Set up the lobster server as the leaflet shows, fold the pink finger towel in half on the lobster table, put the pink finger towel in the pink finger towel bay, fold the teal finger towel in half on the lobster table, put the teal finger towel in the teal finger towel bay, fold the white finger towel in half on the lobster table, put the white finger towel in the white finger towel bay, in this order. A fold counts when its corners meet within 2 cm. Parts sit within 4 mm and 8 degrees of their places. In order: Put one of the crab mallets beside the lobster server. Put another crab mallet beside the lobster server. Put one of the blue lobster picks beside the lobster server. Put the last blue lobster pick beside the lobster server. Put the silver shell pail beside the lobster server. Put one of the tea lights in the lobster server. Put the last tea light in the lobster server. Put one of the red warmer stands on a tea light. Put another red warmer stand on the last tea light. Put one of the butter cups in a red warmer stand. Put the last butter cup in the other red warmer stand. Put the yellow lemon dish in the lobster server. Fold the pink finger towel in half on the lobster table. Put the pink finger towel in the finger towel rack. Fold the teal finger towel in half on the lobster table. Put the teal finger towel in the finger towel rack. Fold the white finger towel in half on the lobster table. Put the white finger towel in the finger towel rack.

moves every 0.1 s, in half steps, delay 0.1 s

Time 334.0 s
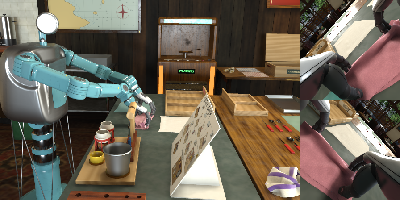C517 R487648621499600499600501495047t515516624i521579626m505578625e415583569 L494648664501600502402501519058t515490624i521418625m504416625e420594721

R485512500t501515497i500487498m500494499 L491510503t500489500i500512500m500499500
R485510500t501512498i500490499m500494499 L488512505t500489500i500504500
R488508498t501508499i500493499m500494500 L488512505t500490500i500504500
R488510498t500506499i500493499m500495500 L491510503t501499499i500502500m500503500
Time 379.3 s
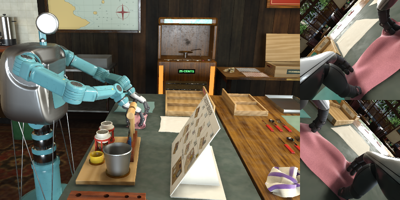C517 R479648622501600499600499498046t514511624i521574626m504572625e412587564 L486648666503600502401503514043t515485625i521429626m504424626e416599728

Ri500493499m500495500 Li500506500m500506500
Ri500493499m500495500 Lt500493500i500506500m500501500
Ri500498499m500495500 L497510501t500493499i500506499m500500499
Rt500501500m500495500 Lt500493499i500507499
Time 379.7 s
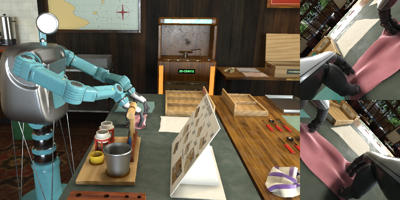C517 R479648622501600499600499498040t515512624i521569625m504566625e412587564 L486648666504600502401503514034t515480625i521435626m504427626e416599728

Rm500495500 Lt501493500i500506500
Rm500495500
R498508499i500501500m500495500 Lt501494500i500505500m500500501
Rm500495500 Lt500492499i500506499
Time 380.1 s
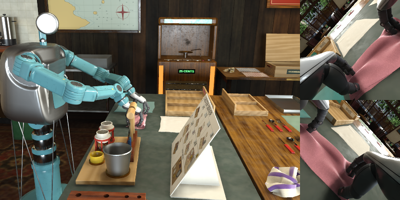C517 R479648622501600498600499498038t515512624i521570625m504561625e412587564 L486648666503600502401503514028t515476625i521442626m504425625e416599728

Rm500495500 Lt500492499i500506500
Ri500502501m500495500 Lt500493500i500505500
Rt500508500i500499500m500499499 Lt500495500i500506500
Rt501514499i500494499m500498499 Lt500495500i500506499
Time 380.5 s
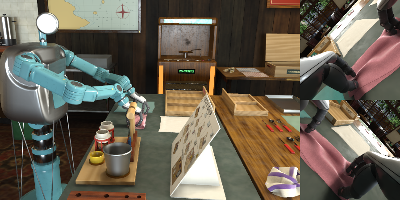C517 R479648622501600498600499498036t515512624i521570625m504557626e412587564 L486648666504600502401503514017t515469625i521448626m504426626e416599728

Rt501520497i500490498m500496498 Lt500493499i500505498
Rt502520497i500491498m500495498 Lt500493499m500500499
Rt501517497i500493499m500495499 Lt500493499i500501499
Rt501512498i500495499m500495499 Lt501495498i499503499m500502499
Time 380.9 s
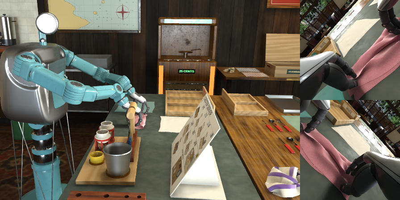C517 R479649622500600498600500498015t516527623i521561623m504553623e412587564 L486648666503600502401503514013t515466625i521450625m504426625e415599728

Rt501510498i500495499m500495499 Lt502489497i499507498m500504500
Rt501509498i499494499m500494499 Lt502484494i499511496m500506499
Rt501509498 Lt502483494i499511495
Rt501509498i500494499m501495499 Li498511495m500504499
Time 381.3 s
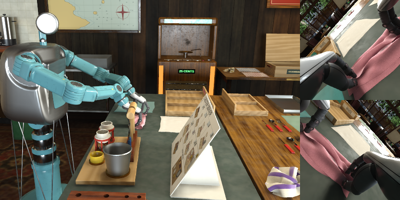C517 R479649622500600499600500498007t516532622i521558624m504549624e412587564 L486648666503600501401503514009t514464624i522451625m504430624e416599728

Rt501510498i500493499m501494499 L499508502
Rt501511497i500493498
Rt501511497i500492498m500493498
Rt501512497
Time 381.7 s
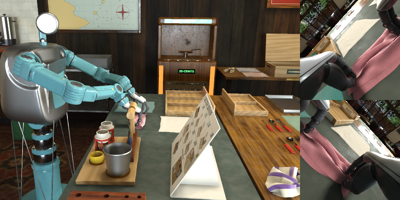C517 R479648622501600498600499498005t515532623i521557624m504548625e412587564 L486648666503600501401503514007t512462624i520450625m504432624e416599727

hold
Rt501513497i499493498
hold
hold
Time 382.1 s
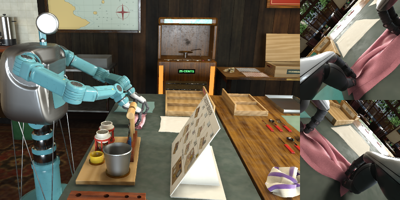C517 R479648622501600498600499498003t515533623i521555624m503548625e412587564 L486648666503600501401503514007t512462624i520450625m504432624e415599727

Rt502513496i500492497
hold
hold
Ri499493497
R498506499t501513496 L501506504
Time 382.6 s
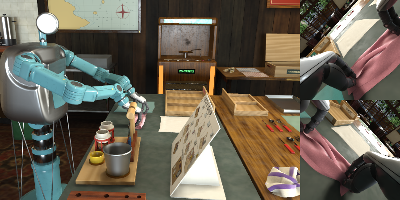C517 R479648622501600498600499498001t515534623i521553624m503548625e412587564 L486648666503600501401503514006t512462624i520450625m504432624e415599727

hold
hold
R498504499 L499504504
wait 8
R498504499
R498500499 L499500502
R498498499 L501498502
R498496499 L501496502
R500492500 L499494502
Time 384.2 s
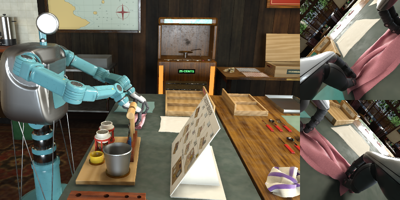C517 R479648622500600498600500498001t515534623i521553624m503548625e412587563 L486647666503600502401503514006t512462623i520450625m504432624e416599728

R500490500 L500492500
R500488500 L500488500
R500486500 L500486500
R500482500 L500482500
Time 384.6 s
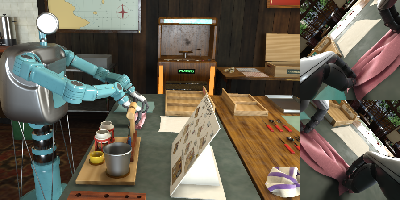C517 R479646622500600498600500498001t515534623i521553624m503548625e413586563 L486645666503600502401503513006t512462623i520450625m504432624e416598728

R502478501 L500478500
R502474501 L500474500
R500470500 L500470500
R500470500 L500470500
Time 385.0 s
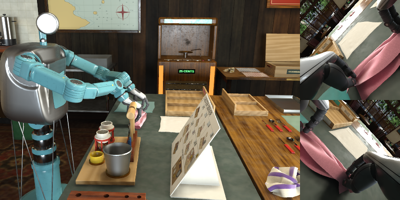C517 R479641622500600498600500498001t515534623i521553624m503548625e413584562 L486640666503600502401503513006t512462623i520450625m504432624e417596729

R501470498 L500470500
R501470498 L500470500
R500474500 L500472500
R500480500 L500480500
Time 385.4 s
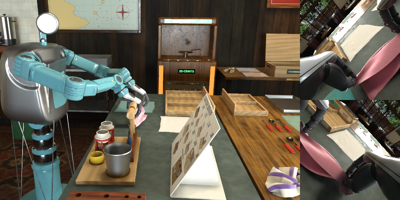C517 R479634622500600498600500498001t515534623i521553624m503548625e414581561 L486634666503600502401503514006t512462623i520450625m504432624e418594729

R500486500 L500488500
L500494500
hold
hold
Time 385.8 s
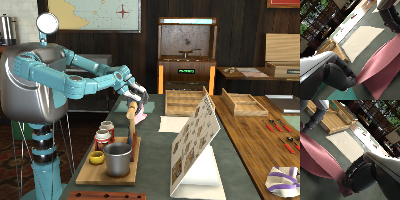C517 R479632622500600498600500498001t515534623i521553624m503548625e414580561 L486632666503600502401503513006t512462623i520450625m504432624e418593729

hold
R500500500502498501500 L498500493498502501500
R500500500506494502500e497494491 L495502488495506503500
R501500498508490500500 L493504481490510505500
R501500496510488501500 L490504478486512504500
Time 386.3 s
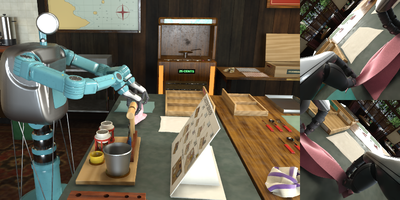C517 R479632622500600501600500500001t515534623i521553624m503548625e413579560 L485632665501600499401502516006t512462623i520450625m504432624e418594729

R499502496514486502500 L487506475486512506500
R501500498516484501500 L487508473486512506500
R501498498516484501500 L490508472486512504500
R501500498514486502500 L489508474486512504500
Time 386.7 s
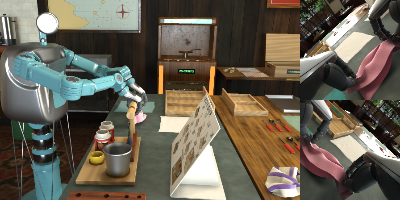C517 R479632622498599511599500511001t515534623i521553624m503548625e410581555 L482633659497599489403500525006t512462623i520450625m504432624e417596729

R501500498512488502500t501513496 L489510476491508503500
R501500498510488501500 L489514476493504502500e499504496
L491518476
R500502500504498499500 L492520479497502501500
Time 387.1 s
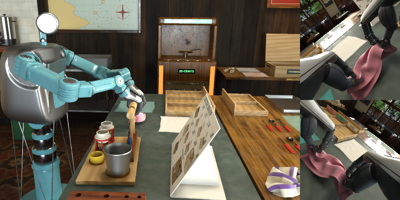C517 R479632621496598518598500520001t515534623i521553624m503548625e409581552 L480635653494598483405500530006t512462623i520450625m504432624e417597728

L491524483
R498500499500500500500 L492526485
L496528486
L497530491
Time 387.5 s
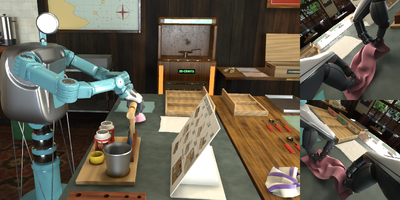C517 R479632621496598520598500520001t515534623i521553624m503548625e408582552 L478641649493598482405499531006t512462623i520450625m504432624e416600725

L497526495
L499522496
L501518498
L500514500
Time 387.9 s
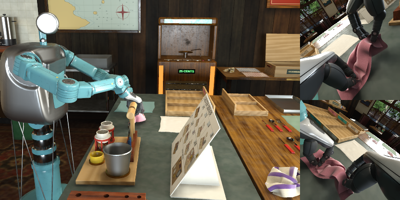C517 R479632621496598519598500520001t515534623i521553624m503548625e408582552 L478646648493598482405499531006t512462623i520450625m504432624e415602724

hold
hold
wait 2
L500502500
L499506498
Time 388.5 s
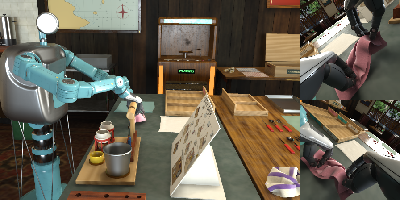C517 R479632621496598519598500520001t515534623i521553624m503548625e408582552 L478647648494598482405499531006t512462623i520450625m504432624e415602724

L499508498
L500508500
L500510500
hold
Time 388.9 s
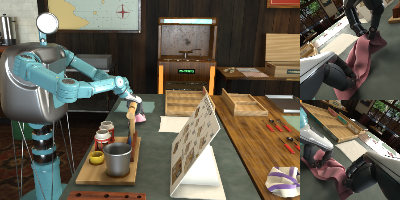C517 R479632621496598519598500520001t515534623i521553624m503548625e408582552 L478648647494598482405500531006t512461623i520450625m504432624e414603723

hold
L499510502
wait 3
Rt501509498i500496499m501495498
Rt500507498i500497499 L501512503
Rt500505499i500498500m501496499
Rt500504499i500499500
R502500499m501497499
R502496499t500503499
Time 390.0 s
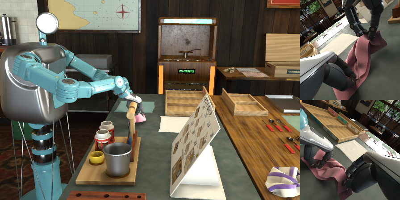C517 R479632621496598519598500520002t516533624i521553625m504547626e408582552 L478648647494598482405500531005t512461623i520450625m504432624e414603723

R502490499i500499500
R502488499t500502500m500498499
R502488499i499500500
R503488497
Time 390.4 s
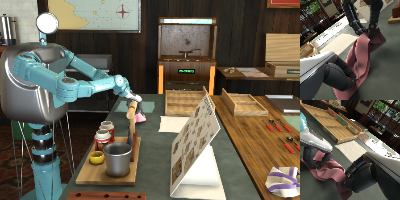C517 R479629621496598519598500520003t516532624i521554625m504547626e408581552 L478648647494598482405500531006t512461623i520450625m504432624e414603723

R503488497
R502490499i500499500
R501490498
R501490498
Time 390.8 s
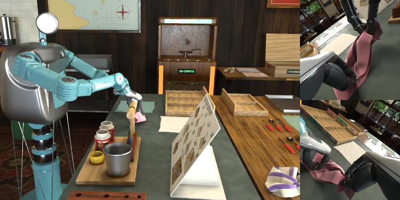C517 R479627621496598519598500520002t516533624i520554625m504547626e409579551 L478648647494598482405500531006t512461623i520450625m504432624e414603723

R503490499
R502488499
R502488499m500499499
R502488499t499502499
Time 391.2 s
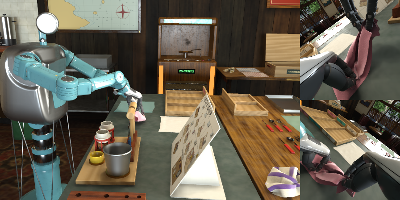C517 R479624620496598519598500520002t516533624i521554625m504546626e409578551 L478648647494598482405500531005t512461623i520450625m504432624e414603723

R502488499
R501488496
R501490496
R503490497
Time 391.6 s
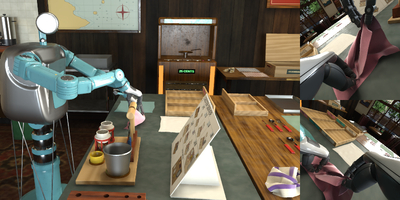C517 R479622620496598519598500520002t516533624i521554625m504547625e409577550 L478648647494598482405500531005t512461623i520450625m504432624e414603723

R502488499
R502488499 L499512502
R502490499
hold
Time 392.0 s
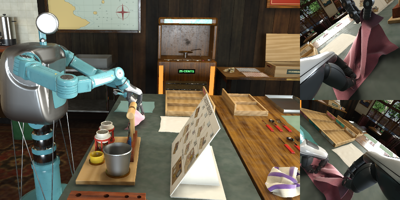C517 R479619620496598519598500520002t516533624i521553625m504547626e409576550 L478648647494598482405500531005t512461623i520450625m504432624e414603723

R502498499
R501500498
Re501492498
hold
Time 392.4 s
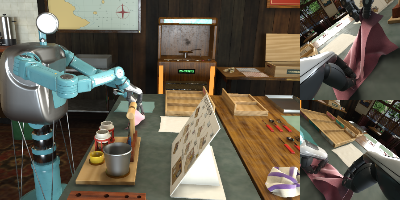C517 R479619620496598519598500520002t516533624i521553625m504547626e409576550 L478648647494598482405500531005t512461623i520450625m504432624e414603723

hold
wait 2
R499498502t500503499i500499499m500498499 L501506502
R499496504t500508498i500496498m500497498 L501498502t505488496
R496490505498500499500t501512496i500493497m501495497 L499486504
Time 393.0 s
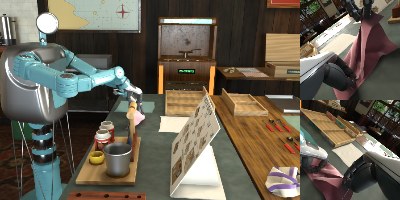C517 R479619620496598519598500520001t516534624i521553624m504547626e409575550 L478648647493598482405499531005t512461623i520450625m504432624e414603723

R493486504496502499500 L499474504502498499500i500511496
R488480505495506496500 L498460508503498497500
R487478502493508496500 L498454512503496497500
R487478502493506496500 L497456516503496497500
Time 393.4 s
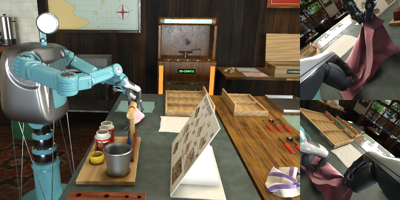C517 R477615620499599516599498517000t516534623i521551624m505548626e409573550 L477640649495599484404500529005t513461623i522451625m504432624e415600725

R487478502493506496500 L496458520503496497500
R487478502493506496500 L494458521506494495500
R486480504495506496500 L493458523506494495500
R484482504495506496500 L493460523505494497500
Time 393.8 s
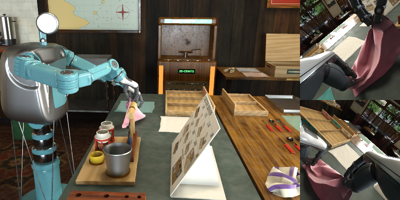C517 R474610621503599511599496513000t516534623i521551624m505548626e410571550 L476631654499599487403503525005t513461623i522451625m504432624e416598729

R484480504495506496500 L493460523505494497500
R482480503495506496500 L491458522506494495500
R482482503497504497500 L489458522506494495500e505478518
R482484503497504497500 L486458519504494495500
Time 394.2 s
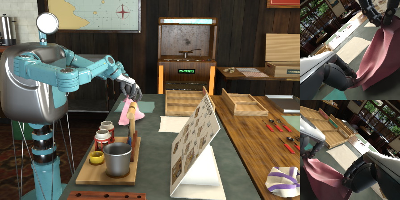C517 R471606621506599508599493509000t516534623i521551624m505548626e410569550 L475623659503599490402505521005t513461623i522451625m504432624e417594732

R482482503497504497500 L485458516504496495500
R482482503497502497500 L482460511503496497500
R482482503497502497500 L482460511505496497500
R481482500497504497500 L480458511506494495500
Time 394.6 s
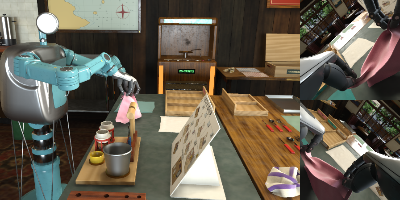C517 R467603622509599506599491507000t516535623i521551624m505548626e410567550 L471614662507600493402508518005t513461623i522451625m504432624e418591735

R480482502497504497500 L478458510504494495500
R482482503497504497500e503482503 L476458509504496495500
R482482503497504497500 L478460510504496495500
R483484501496504499500 L481462509503496497500
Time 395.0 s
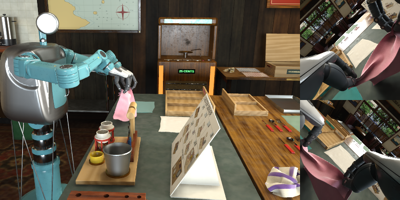C517 R463599622512599503599488504000t516535623i521551624m505548626e410564550 L466605664511599496402512515005t513461623i522451625m504432624e419587736

R485486502496502499500 L484466505503496497500t504488497
R489488503 L486474504503496497500
R491490501499502498500 L488478505
R494492500 L491482503502498499500t504488496i498511495m500501500
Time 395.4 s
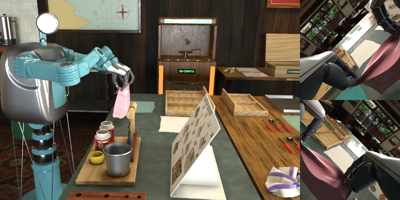C517 R461596623513599501599487503000t516535623i521551624m505548626e411562551 L463599666514599498402514512005t513461624i522450625m504432624e420585735

R494496500498502499500 L493488502
hold
hold
hold
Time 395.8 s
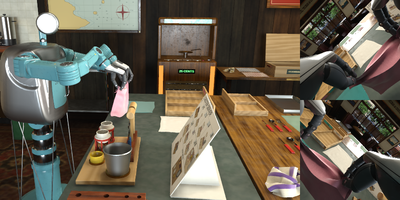C517 R460595623513599500599487502000t516535623i521551624m505548626e411562551 L463597666514599499402514512004t513459623i523449626m504433624e420584735

hold
hold
hold
hold
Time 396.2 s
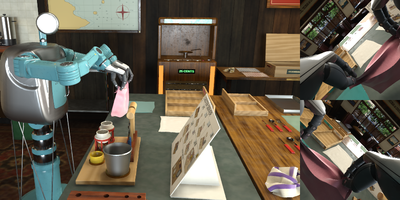C517 R460595623513599500599487502000t516535623i521551624m505548626e411562551 L463597666514599499402514512004t513459623i523449626m504433624e420584735

hold
hold
hold
hold
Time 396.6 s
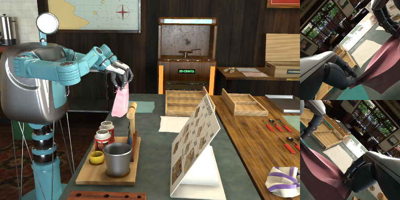C517 R460595623513599500599487502000t516535623i521551624m505548626e411562551 L463597666514599499402514512004t513459623i523449626m504433624e420584735

hold
hold
hold
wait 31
R498506499 L494502500499498502500
